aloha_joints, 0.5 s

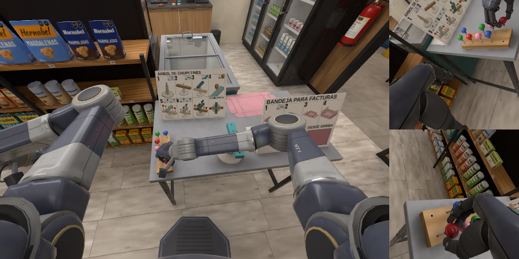R joints 8 69 -107 92 40 -46 49, 396 127 908, 0 0 -100, 57 82 0, 23, tips 15 27 124, 24 66 125, 6 66 125, -10 41 63, -21 39 57. L joints 10 85 98 101 -62 -113 -142, 335 439 1022, -1 0 -100, -84 55 0, 96, tips 15 12 123, 21 -106 124, 4 -106 125, -13 -107 122, -28 -104 102. Torso joints 667. Base. Head 0 52. Camera 109 2 1521, 61 0 -79, 0 -100 0
[0.181, 1.486, 1.711, 1.768, -1.084, -1.978, -2.487, 1.00, 0.015, 0.012, 0.123, 0.021, -0.106, 0.124, 0.004, -0.106, 0.125, -0.013, -0.107, 0.122, -0.028, -0.104, 0.102, 0.140, 1.209, -1.866, 1.599, 0.693, -0.808, 0.855, 0.24, 0.015, 0.027, 0.124, 0.024, 0.066, 0.125, 0.006, 0.066, 0.125, -0.010, 0.041, 0.063, -0.021, 0.039, 0.057, 0.667, 0.000, 0.000, 0.000, 0.001, 0.908]

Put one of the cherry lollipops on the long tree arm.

[0.180, 1.489, 1.708, 1.769, -1.087, -1.980, -2.486, 1.00, 0.015, 0.012, 0.123, 0.021, -0.106, 0.124, 0.004, -0.106, 0.125, -0.013, -0.107, 0.122, -0.028, -0.104, 0.102, 0.147, 1.358, -1.773, 1.708, 0.855, -0.913, 0.837, 0.09, 0.015, 0.030, 0.123, 0.024, 0.065, 0.124, 0.006, 0.065, 0.125, -0.010, 0.041, 0.063, -0.021, 0.039, 0.057, 0.666, 0.000, 0.000, 0.000, 0.001, 0.908]
